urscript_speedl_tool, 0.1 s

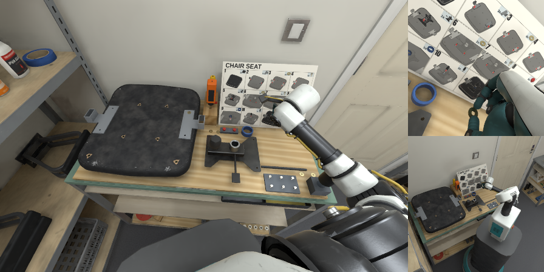R 291 518 504, 0 100 1, 20 -1 98, 6, tips 17 29 107, 18 56 109, 7 44 64, -10 43 57, -22 41 52. Base. Head -20 50. Camera 677, 0 78 63, 100 0 0

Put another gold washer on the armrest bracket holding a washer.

speedl(in_tool([0.098, -0.024, -0.046, -0.07, 0.04, -0.58]), a=5)
rq_move(250)
set_thumb([0.002, -0.009, 0.008])
set_index([0.000, 0.000, 0.000])
set_middle([0.000, 0.000, 0.011])
set_ring([0.001, -0.002, 0.011])
set_little([-0.003, 0.000, 0.010])
set_base([0.000, 0.000, 0.00])
set_head([0.00, 0.00])
